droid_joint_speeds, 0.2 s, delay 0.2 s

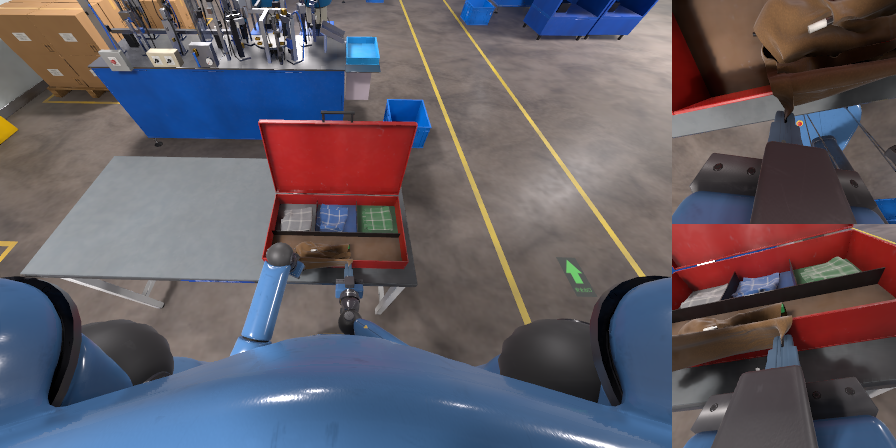R joints -53 -18 88 -77 -51 98, 413 -48 842, 93 -2 -37, -2 -100 0, 2. L joints -12 -11 111 -2 -93 -13, 392 158 861, 14 0 -99, -41 -91 -6, 2. Torso joints 759. Base. Head 0 58. Camera 98 0 1671, 53 0 -85, 0 -100 0

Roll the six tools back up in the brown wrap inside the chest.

[0.02, -0.08, 0.45, 0.63, -0.14, -0.66, 0.98, 0.00, -0.04, 0.17, -0.01, -0.05, -0.01, 1.00, 0.000, 0.000, 0.000, 0.00, 0.00, 0.00]
